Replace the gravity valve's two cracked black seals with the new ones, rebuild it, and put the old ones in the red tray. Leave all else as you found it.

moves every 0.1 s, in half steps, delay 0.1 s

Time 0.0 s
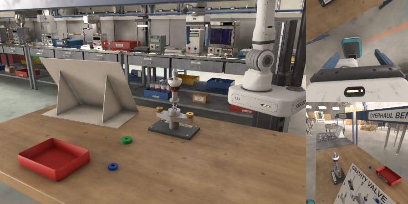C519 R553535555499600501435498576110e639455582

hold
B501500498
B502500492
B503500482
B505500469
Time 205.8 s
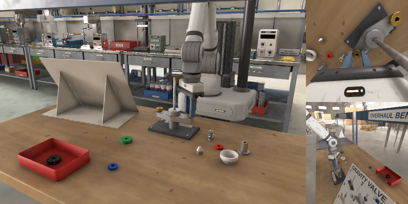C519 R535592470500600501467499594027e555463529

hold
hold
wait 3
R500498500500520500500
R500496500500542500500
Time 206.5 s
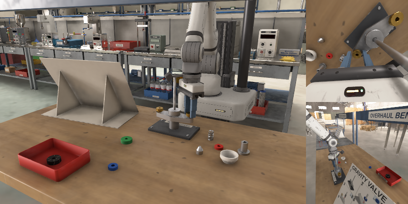C519 R535592470500600501467499594035e555463529

R500498500500566500500
R500500500500586500500
R500500500500594500500
R500500500500596500500
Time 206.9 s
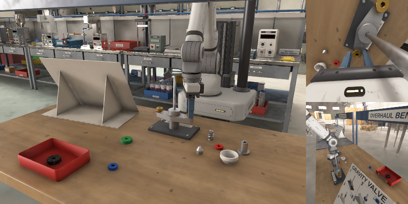C519 R535592470501600501510499599035e555463529

R500500500500596500500
R500500500500596500500
R500500500500596500500
R500500500500594500500
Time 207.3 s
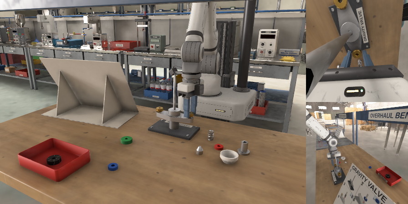C519 R535592469501600501572498570035e555463529

R500500500500578500500
R500500500500556500500
R500500500500530500500
hold
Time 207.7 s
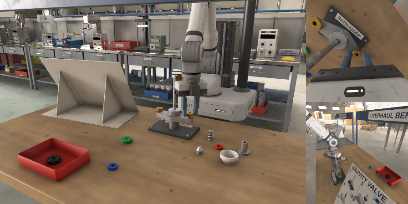C519 R534592469502600500598498521035e555463529

hold
R500500500500500500465
hold
hold
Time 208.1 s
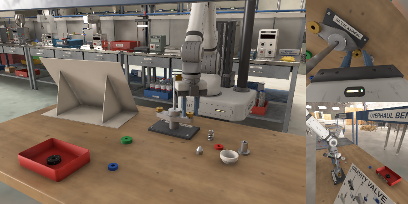C519 R534592469502600500599498516031e555463529

hold
hold
hold
R501500502500480500500
R501500502500458500500
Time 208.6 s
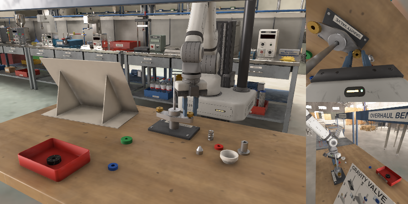C519 R534592469502600500598498517027e555463529

R501498502500432500500
R500498500500414500500
R500498500500406500500
R500498500500404500500
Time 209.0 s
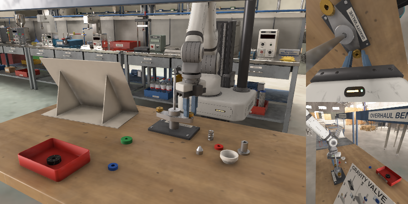C519 R535592469501600501577498564027e555463529

R500498500500404500500
R500498500500404500500
R500496500500404500500
R500496500500406500500
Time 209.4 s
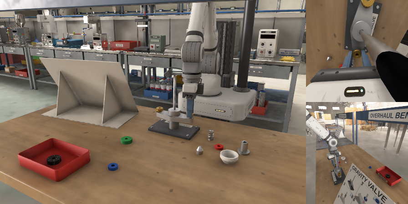C519 R535592469501600502518498598027e555463529

R500496500500422500500
R500496500500444500500
R500496500500470500500
hold
